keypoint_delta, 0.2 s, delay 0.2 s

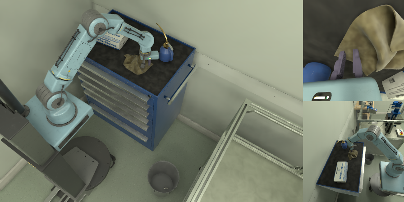R -12 1118 972, 0 100 0, -100 0 -9, 19. Base. Camera 2095, 2 85 53, 100 -2 0

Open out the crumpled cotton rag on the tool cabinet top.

R500500500489500499512500501
